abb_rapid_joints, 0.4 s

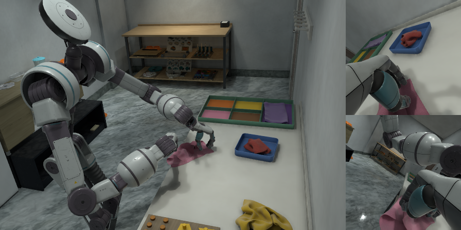R joints 33 26 -43 112 -106 57 134, 476 113 65, 1 42 -91, 3 91 42, 0, tips 17 60 149, 26 66 154, 6 63 152. L joints 48 40 -54 111 14 -95 85, 646 202 40, -2 -1 -100, -82 -57 2, 31, tips 21 -33 153, 30 -83 155, 6 -83 154. Torso joints 531. Base. Camera 842 -1306 1024, -21 87 -45, 98 20 -7
T_ROB_R: MoveAbsJ [33.0,26.3,-42.9,111.8,-106.0,57.4,133.6], vmax, fine, tool0;
T_ROB_R: g_MoveTo 0.0;
T_ROB_R: Set_thumb [17.4,59.6,149.1];
T_ROB_R: Set_index [25.8,65.7,154.2];
T_ROB_R: Set_middle [6.3,62.7,152.0];
T_ROB_L: MoveAbsJ [48.3,40.2,-53.7,110.8,14.1,-95.1,85.2], vmax, fine, tool0;
T_ROB_L: g_MoveTo 30.5;
T_ROB_L: Set_thumb [21.3,-32.5,153.4];
T_ROB_L: Set_index [29.9,-83.4,154.8];
T_ROB_L: Set_middle [5.8,-83.5,154.2];
Set_torso [530.7];
Set_base [0.0,0.0,0.0];

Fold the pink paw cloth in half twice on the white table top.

T_ROB_R: Set_thumb [24.5,79.1,140.0];
T_ROB_R: Set_index [28.9,45.1,145.2];
T_ROB_R: Set_middle [6.1,58.9,150.3];
T_ROB_L: MoveAbsJ [48.2,39.6,-53.9,108.9,13.6,-93.6,84.9], vmax, fine, tool0;
T_ROB_L: Set_thumb [21.2,-32.6,153.4];
T_ROB_L: Set_middle [5.9,-82.8,154.2];
Set_base [0.1,-0.2,0.0];
